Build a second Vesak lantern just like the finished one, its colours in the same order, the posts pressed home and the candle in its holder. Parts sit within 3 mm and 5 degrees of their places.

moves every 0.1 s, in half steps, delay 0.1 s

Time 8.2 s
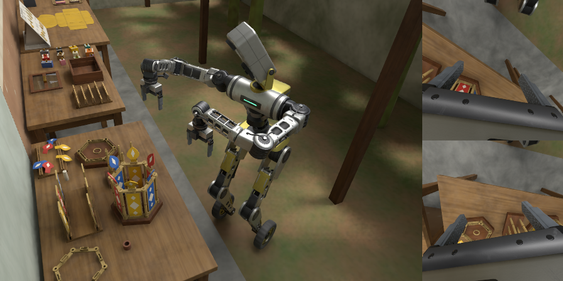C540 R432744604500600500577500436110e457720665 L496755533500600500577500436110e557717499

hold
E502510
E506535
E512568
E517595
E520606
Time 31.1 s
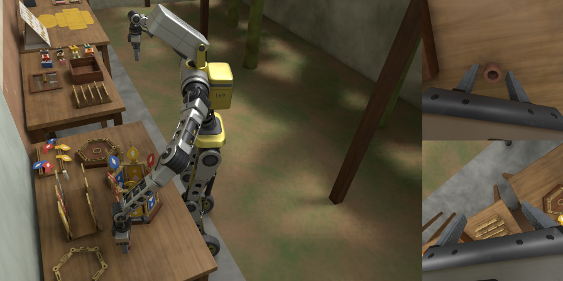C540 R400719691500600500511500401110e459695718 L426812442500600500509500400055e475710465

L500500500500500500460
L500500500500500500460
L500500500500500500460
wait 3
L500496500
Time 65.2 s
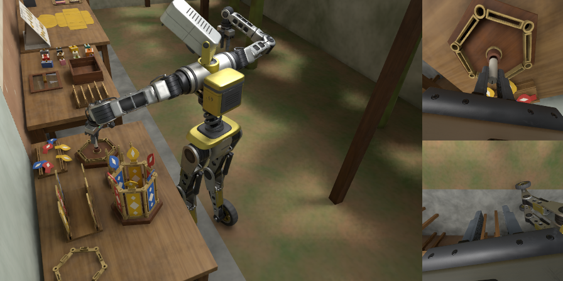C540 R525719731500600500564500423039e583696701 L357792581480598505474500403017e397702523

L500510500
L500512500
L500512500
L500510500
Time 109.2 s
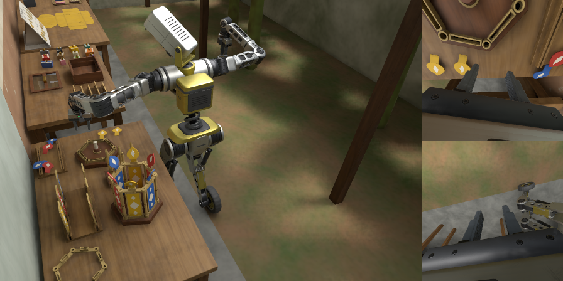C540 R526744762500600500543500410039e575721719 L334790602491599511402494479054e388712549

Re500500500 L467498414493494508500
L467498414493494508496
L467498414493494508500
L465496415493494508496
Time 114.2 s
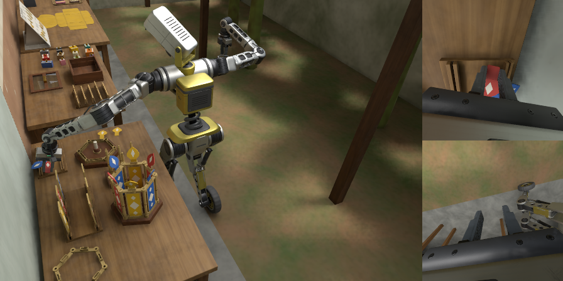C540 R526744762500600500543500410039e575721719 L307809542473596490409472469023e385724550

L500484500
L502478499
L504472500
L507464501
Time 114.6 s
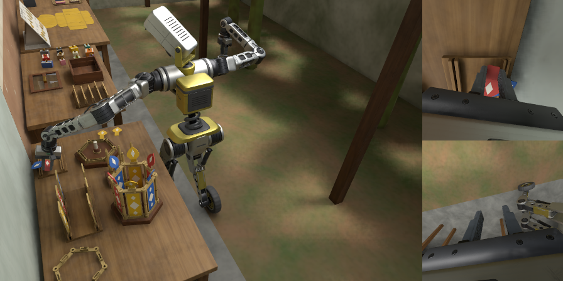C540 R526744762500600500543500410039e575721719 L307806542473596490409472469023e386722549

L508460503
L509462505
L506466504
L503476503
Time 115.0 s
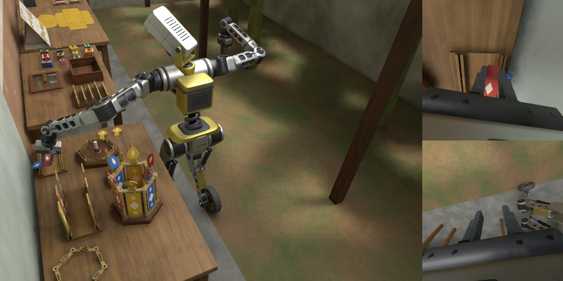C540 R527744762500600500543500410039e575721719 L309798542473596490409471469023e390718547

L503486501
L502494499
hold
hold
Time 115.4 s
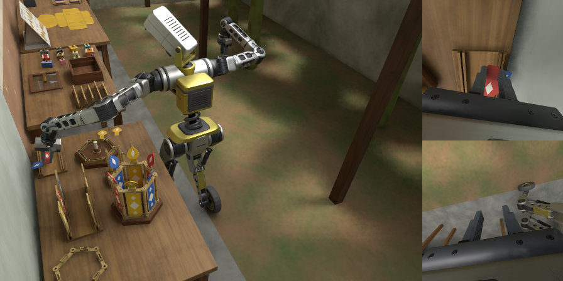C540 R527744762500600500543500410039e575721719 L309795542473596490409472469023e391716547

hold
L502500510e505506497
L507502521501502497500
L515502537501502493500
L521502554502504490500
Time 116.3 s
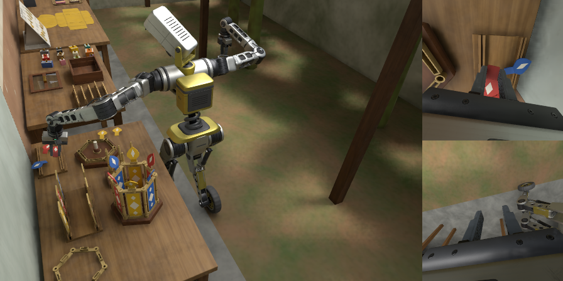C540 R527744762500600500543500410039e575721719 L315796559481598493406480473023e390714547

L534506583502508486500
L534504583502508486500
L532504584501506484500e474506514
Re500500500 L530504583504506485500
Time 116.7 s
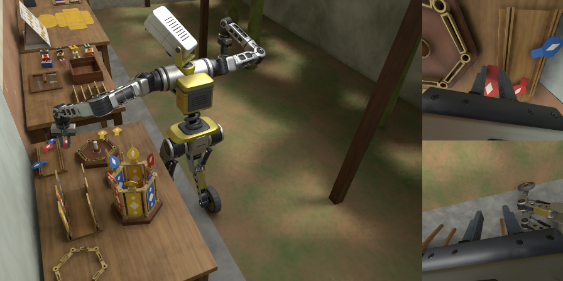C540 R527744762500600500543500410039e575721719 L322796576491599494403490477023e385712550

L530504583504508485500
L531504582502508486500
L531502582502506486500
L531506576502506486500
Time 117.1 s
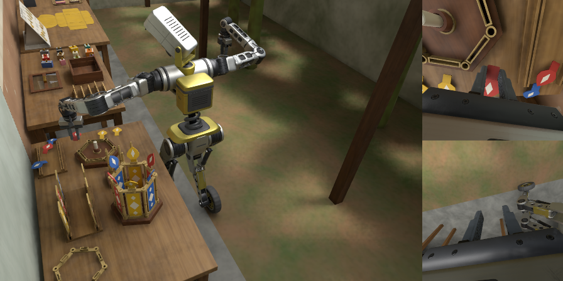C540 R527744762500600500543500410039e575721719 L328797594502600496402501482023e379715554

L525514563501504488500
L518524549500504491500
L509534529
L501542513
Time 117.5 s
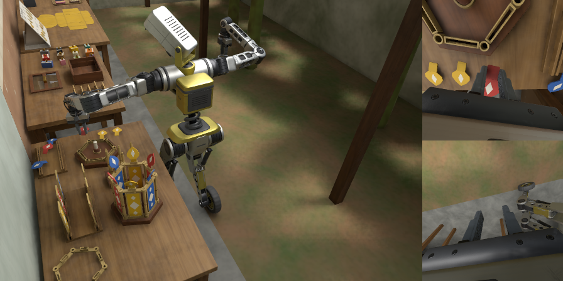C540 R527744762500600500543500410039e575721719 L334800608510599496402510486023e371716560

L500544504502500499500
L500542500
L500532500
L499524498
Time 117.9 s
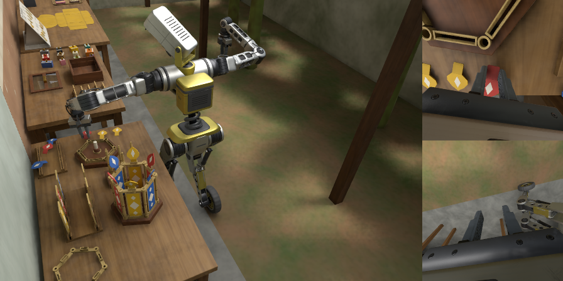C540 R526744762500600500543500410039e575721719 L334809609512599497402511486023e367717564

L500518500
L500514500
L498508501
L500504500
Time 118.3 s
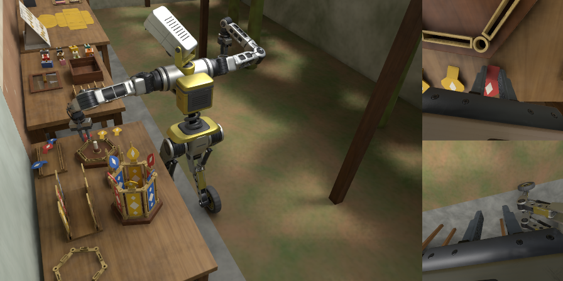C540 R526744762500600500543500410039e575721719 L334813609511599497402511486023e366717566

L500502500
hold
hold
L500500500500500500515
L500500500500500500513
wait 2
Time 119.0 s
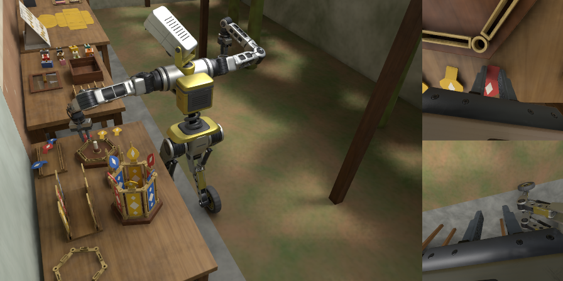C540 R527744762500600500543500410039e575721719 L334814609511599497402511486023e365717566

hold
hold
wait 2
L500496500
L500488500
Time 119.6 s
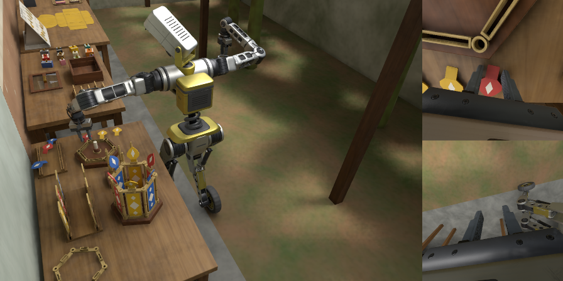C540 R526744762500600500543500410039e575721719 L334814609511599497402511486036e365717566

L497476499
L495462498
L489448494
L481434491
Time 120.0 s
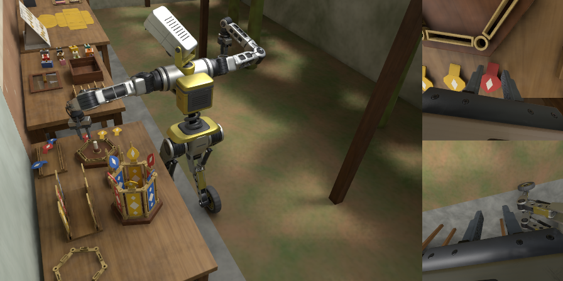C540 R526744762500600500543500410039e575721719 L333809609511599497402511486036e367717564

L474428488500498500500
L473430484501494502504e515502484
L474446481500486504500
L477464480499478507500
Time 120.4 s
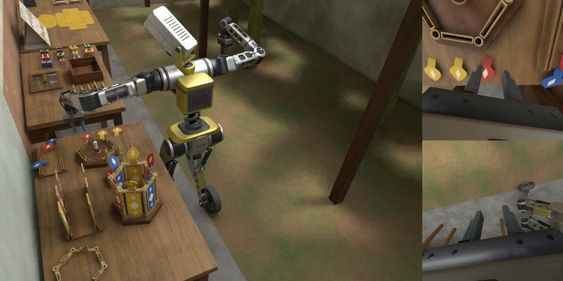C540 R526744762500600500543500410039e575721719 L329795607511599498402510484040e371716560

L482482480499470507500
L482492480500466509500
L484498479501464511500
L484498479501462511505
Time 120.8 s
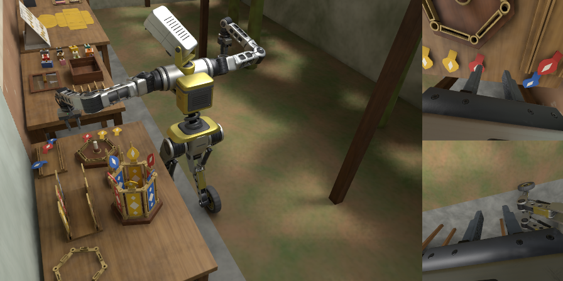C540 R526744762500600500543500410039e575721719 L324789602506600499406505465040e374715558

L485498478501462511500e516504486
Re498504501 L484498479501464511500
L485498478499464512500
L485496478499462512500
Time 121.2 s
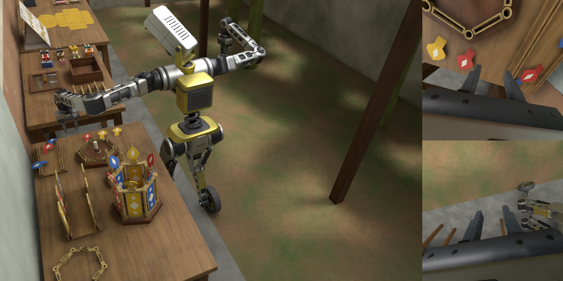C540 R527744762500600500543500410039e575720719 L321789598498600500419498441045e377716555

L484496479501462511500
L485498476501464511505
L485498476501464511500
L485496476501464511500
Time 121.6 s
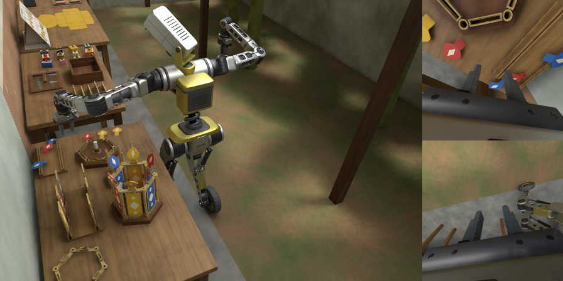C540 R527744762500600500543500410039e575721719 L318788593490599498439492421046e379715553

L485496476501462511500
L485496476501462511500
L485496476499464512500
L484496474499464512500
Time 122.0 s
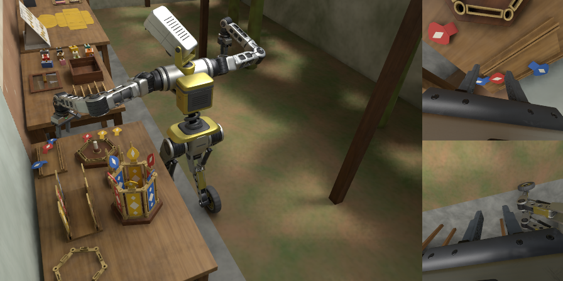C540 R526744762500600500543500410039e575721719 L314788588483598495464489407050e381714552

L485496476501464511504
L485496476501462511503
L486498475501462511500
L486498475501464511500e500506500
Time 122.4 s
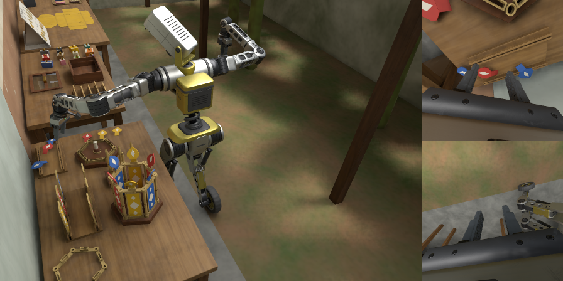C540 R526744762500600500543500410039e575721719 L311787583477597489491487401053e382714552

L486498475500464509500
L486496475501464511503
L486496475499462512500
L486496474499462512500
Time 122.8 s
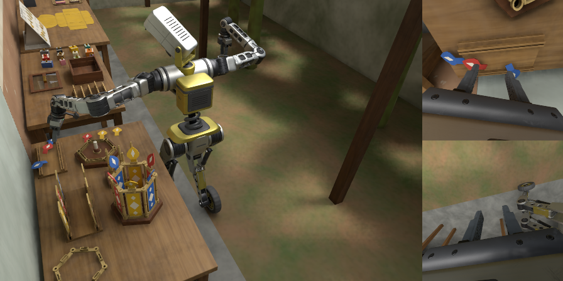C540 R526744762500600500543500410039e575721719 L308786578474595483519488403056e382714552

L485496476501464511500
L486496475501464511503
L486496475501464511500e495508503
Re500500500 L486496475501464511500
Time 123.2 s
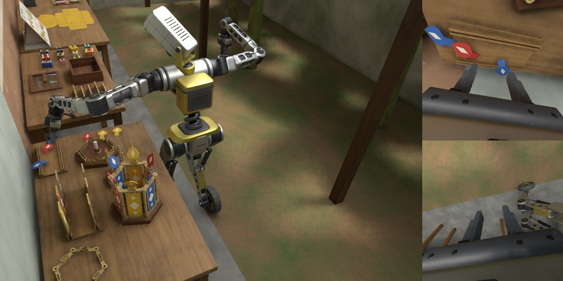C540 R526744762500600500543500410039e575721719 L305785572472593475546490412059e381714552

L486498475501462511500
L489498476498462510503
L486494475499464512500
L486496475501464511500
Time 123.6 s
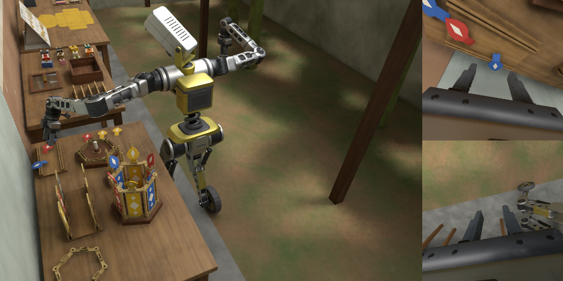C540 R527744762500600500543500410039e575721719 L302785567473591467569494428062e379716553

L488500475501464511500
L489504476500468509500
L487512477499476507500
L487524477500484504504
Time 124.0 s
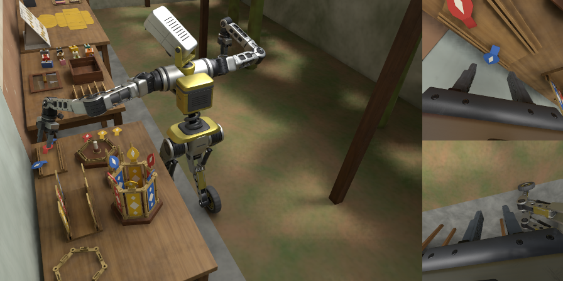C540 R526744762500600500543500410039e575721719 L300785562476589461585501448062e377717555

L487538477499492503500
L486544480501496502497
L489542481
L490536483
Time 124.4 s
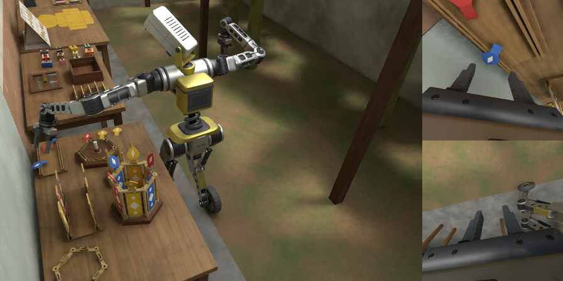C540 R526744762500600500543500410039e575721719 L297792557477588459589502455063e373718558

L493526485
L495516494
L498508496
hold
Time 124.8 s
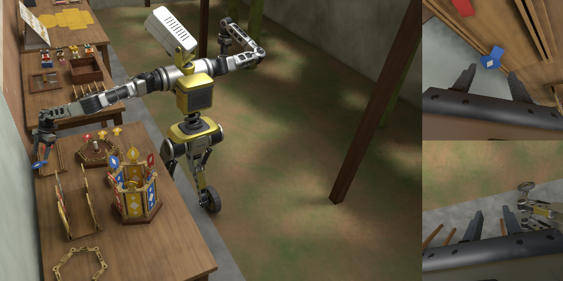C540 R526744762500600500543500410039e575721719 L295798554477588459589503455063e371719560

hold
hold
L501502502499502498500
L502504504499506498496
L505508506501510497500
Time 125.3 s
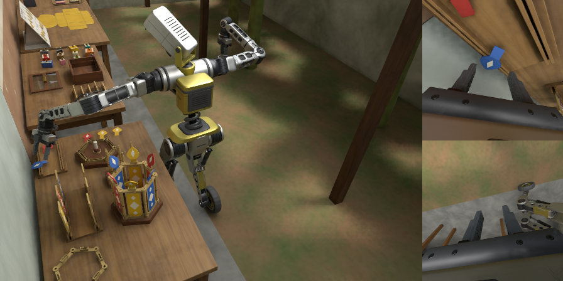C540 R527744762500600500543500410039e575721719 L295798554477588459589502455063e371719560

L508512507500512496496
L510516511500516496496
L510518513501518493500
L510518511501518493496
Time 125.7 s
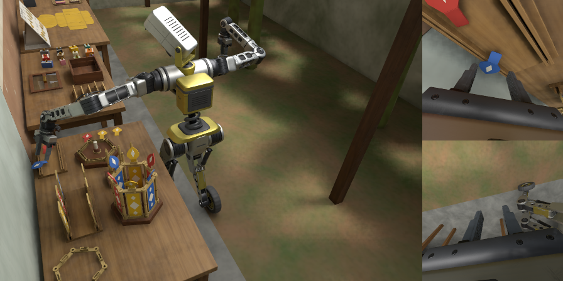C540 R526744762500600500543500410039e575721719 L296801556476589461585500447058e372718560

L507520510502516495496
L505520506500512496496
L503516501501508497496
L499514498502504499496
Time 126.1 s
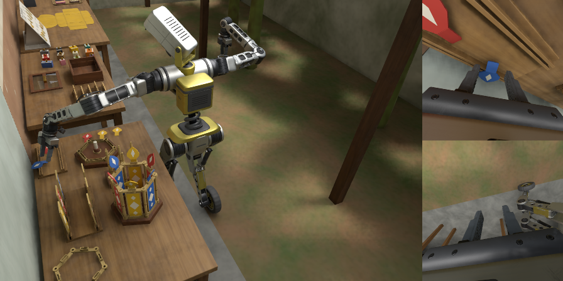C540 R526744762500600500543500410039e575721719 L298805558475590465578497438050e372718560

L498512496500502500496
L497508499500500500496
L497506499500500500496
L499502498500500500496
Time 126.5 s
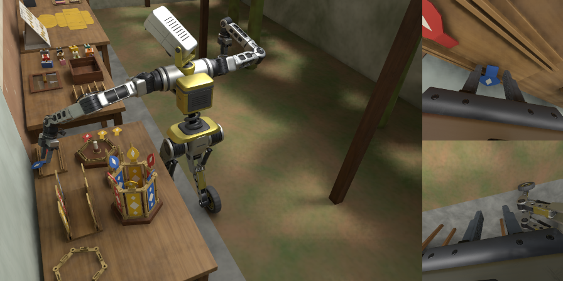C540 R526744762500600500543500410039e575721719 L298807558475590466577497436042e371719561

L500500500500500500496
L500500500500500500496
L500500500500500500497
hold
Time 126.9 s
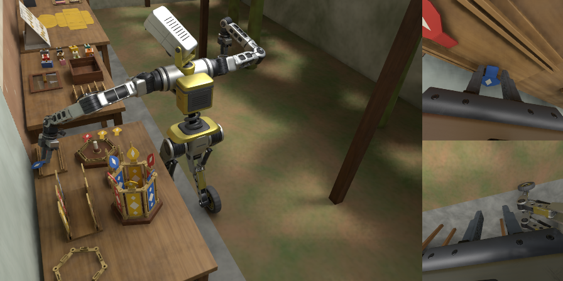C540 R527744762500600500543500410039e575721719 L298808557475590466577497436034e370719561

L500502500
L497504499
L497506497
L497508497
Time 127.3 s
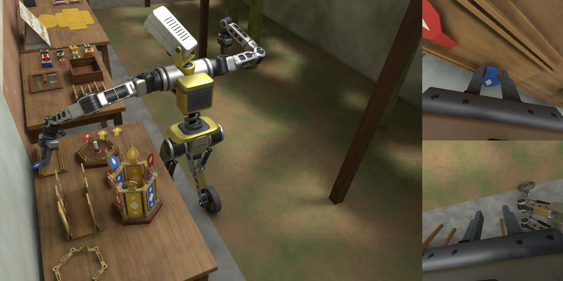C540 R527744762500600500543500410039e575721719 L297808557475590465577497436032e370719561

L497508497
L497506499
hold
hold
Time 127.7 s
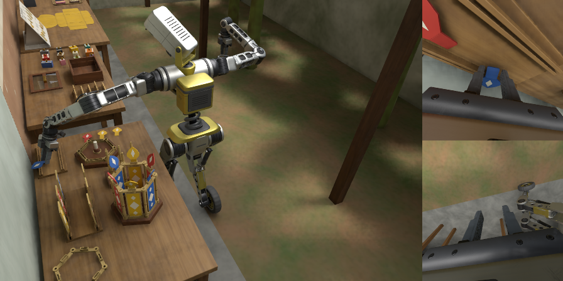C540 R527744762500600500543500410039e575721719 L297809557475590466577497436032e369719562

L499506498499500498496
hold
L499506498499500498496
hold
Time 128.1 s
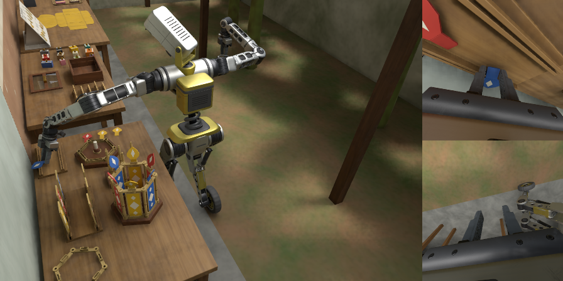C540 R527744762500600500543500410039e575721719 L297809557475590466577497436024e369719562

L499504498500500500496
hold
L499504498499500498496
L498504496499500498505
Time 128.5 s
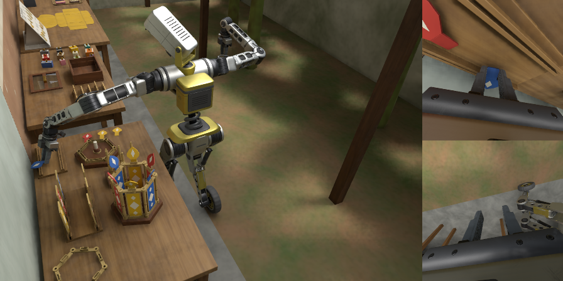C540 R527744762500600500543500410039e575721719 L297809557474590466577497436024e369719562

hold
hold
L501504497
hold
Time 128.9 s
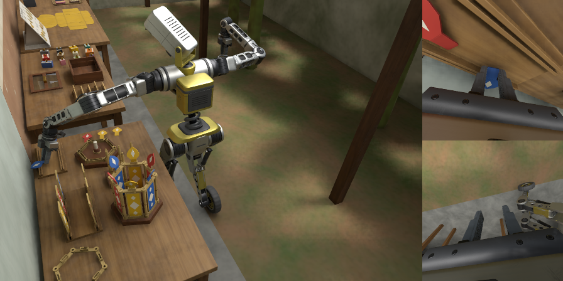C540 R527744762500600500543500410039e575721719 L297809557475590466576497436023e369719562

hold
L501502497
L501500497
L501494497
L501488497
L503482503
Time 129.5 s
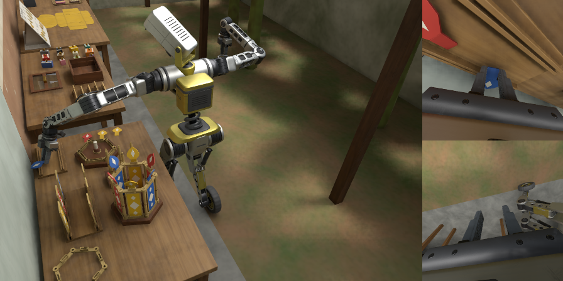C540 R526744762500600500543500410039e575721719 L297809557475590466577497436023e370719562

L509478505
L517472508e523498478
L522470510
L526468514
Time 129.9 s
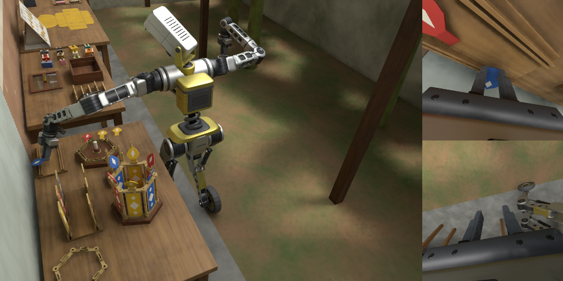C540 R526744762500600500543500410039e575721719 L299804558475590465577496436023e373718559

L528468513
L527470512
L524476509
L517484508
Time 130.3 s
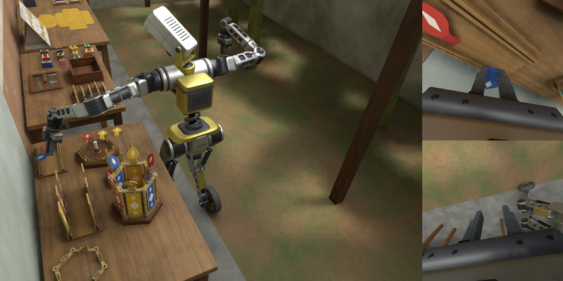C540 R526744762500600500543500410039e575721719 L305797560475590465576497436023e379716554

L509490505
L503496503
hold
hold
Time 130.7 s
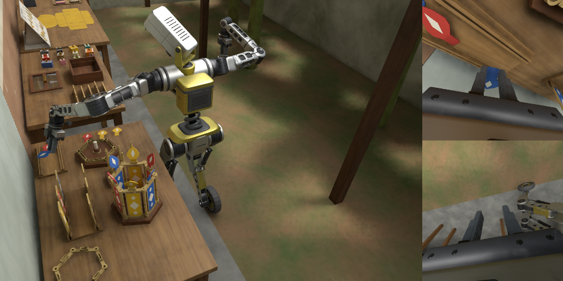C540 R526744762500600500543500410039e575721719 L307794562475590465577497436023e381715553

L500500500
hold
L501500502500502500500
L500500504500508500500
L500500509500516500500
L500500513500522500500
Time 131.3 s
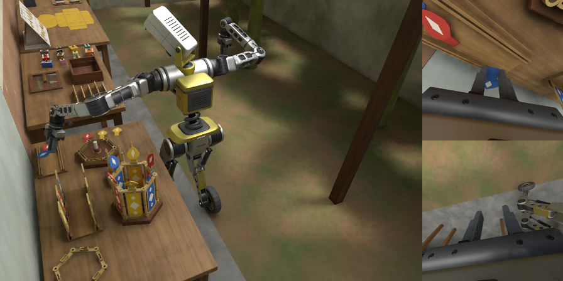C540 R526744762500600500543500410039e575721719 L307795562474590466575497434023e381715552

L501502517501528497500
L500502520501534497500e510502493
L500502520499534498500
L500502520499534498500
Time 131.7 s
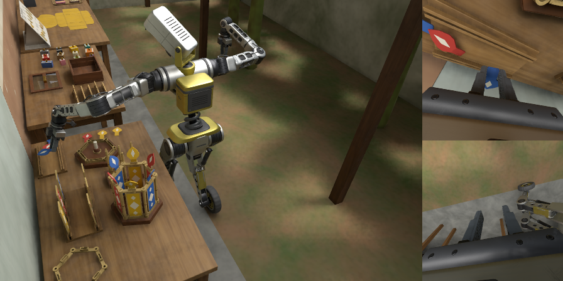C540 R526744762500600500543500410039e575721719 L307795565469591472560496420023e383714551

L503502521501534497500
L503500521502534499500
L503500521502534499500
L501502522499534498500
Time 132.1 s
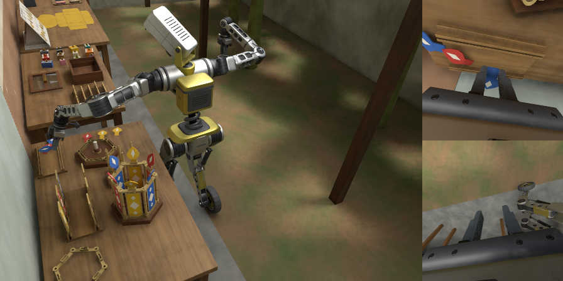C540 R526744762500600500543500410039e575721719 L308795570464591481538495408023e385714550

L501504522499534498500e508502494
Re500500500 L501502522501534497500
L503502521501534497500e507500497
L503502521499534498500
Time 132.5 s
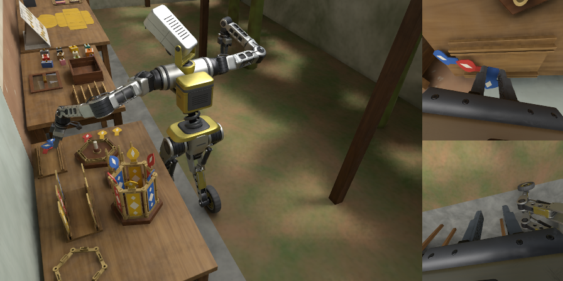C540 R526744762500600500543500410039e575720719 L308795574462592490514495401023e387714549

L503500521499534498500
L503502521501534497500
L503502521501534497500
L506502522500534500500
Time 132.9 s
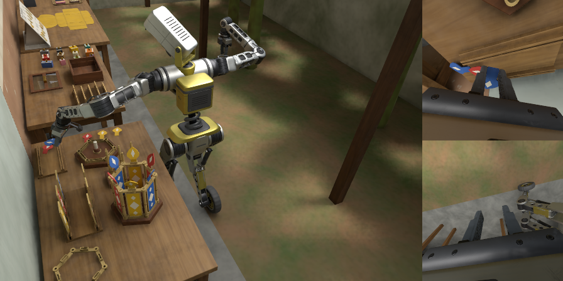C540 R527744762500600500543500410039e575721719 L309796579462592500488495401023e387713549

L506502522500534500500
L506502522501534497500
L503502521501536497500
L503502521499536498500
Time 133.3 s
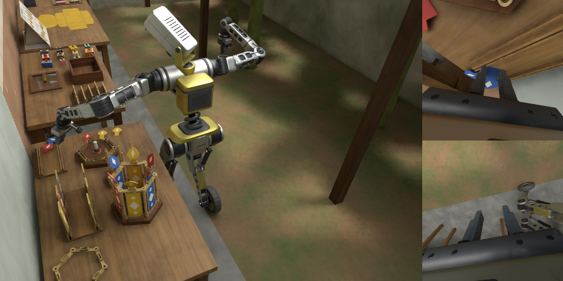C540 R527744762500600500543500410039e575721719 L310796583464593509464495407023e387713549

L506502522499534498500
L506500522499534498500
L505500520501534497500
L505502520501534497500
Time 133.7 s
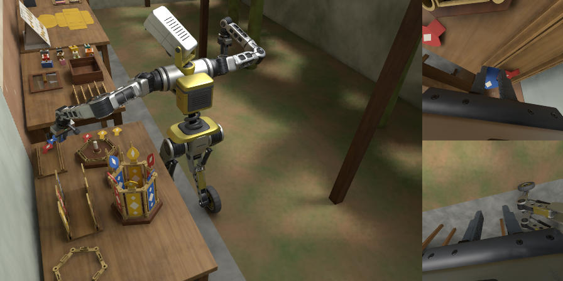C540 R526744762500600500543500410039e575721719 L311797588469593518441496419023e386714549

L506504522499534498500
L506502522500534500500
L507502519501534497500e495518503
L507502519501534497500
